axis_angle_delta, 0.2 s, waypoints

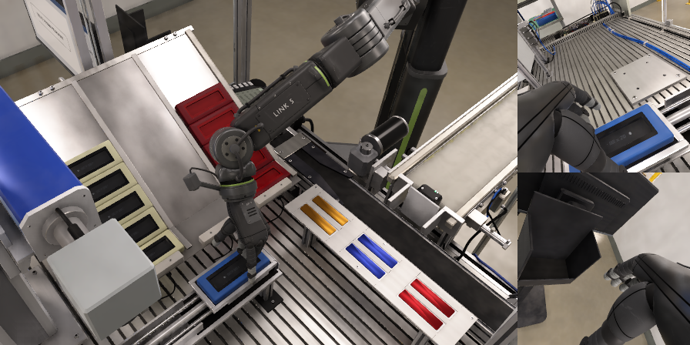R 568 22 254, 0 0 -100, 100 0 0, 81, tips 13 -10 103, 18 89 104, 3 90 105, -11 90 102, -24 88 86. L 373 806 196, 25 26 -93, 71 -70 0, 60, tips 13 11 103, 13 -89 104, 6 -36 62, -8 -34 55, -18 -33 50. Camera 329 1257 965, 1 -65 -76, -100 -6 4

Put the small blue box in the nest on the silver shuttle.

right position: 0.0 0.0 0.0
left position: -0.3 -0.9 2.1; rotation: -0.48 0.35 0.80 0.1; gripper: 6.1; thumb: 0.0 -0.1 0.0; index: 0.0 0.0 0.0; middle: 0.0 0.0 0.0; ring: 0.0 0.0 0.0; little: 0.0 0.0 0.0
